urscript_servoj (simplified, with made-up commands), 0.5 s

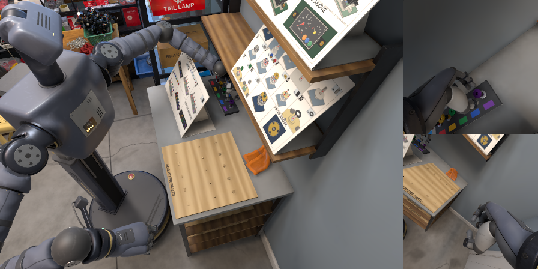R joints 36 77 -19 122 92 -74 -2, 443 -301 351, 0 0 -100, 76 65 0, 11, tips 17 28 107, 17 66 108, 6 43 74, -10 40 66, -21 39 60. L joints 58 75 -84 80 59 -44 55, 515 561 94, -11 -7 -99, -83 -55 13, 31, tips 15 -24 124, 24 -70 126, 6 -70 126, -10 -40 66, -21 -39 60. Torso joints 789. Base. Camera 661 -401 1082, -19 55 -81, 95 31 -1
right: servoj([0.6365, 1.3427, -0.3304, 2.1336, 1.6066, -1.2907, -0.0291])
right: rq_move(225)
right: set_thumb([0.017, 0.028, 0.107])
right: set_index([0.017, 0.066, 0.108])
right: set_middle([0.006, 0.043, 0.074])
right: set_ring([-0.010, 0.040, 0.066])
right: set_little([-0.021, 0.039, 0.060])
left: servoj([1.0154, 1.3061, -1.4588, 1.3967, 1.0355, -0.7717, 0.9579])
left: rq_move(173)
left: set_thumb([0.015, -0.024, 0.124])
left: set_index([0.024, -0.070, 0.126])
left: set_middle([0.006, -0.070, 0.126])
left: set_ring([-0.010, -0.040, 0.066])
left: set_little([-0.021, -0.039, 0.060])
set_torso([0.789])
set_base([0.000, 0.000, 0.0000])

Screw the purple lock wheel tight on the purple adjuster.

right: rq_move(224)
right: set_middle([0.006, 0.043, 0.073])
right: set_little([-0.021, 0.039, 0.059])
left: servoj([1.0168, 1.2975, -1.4563, 1.3901, 1.0395, -0.7768, 0.9580])
left: rq_move(174)
left: set_middle([0.006, -0.071, 0.126])
set_base([0.000, 0.000, 0.0003])
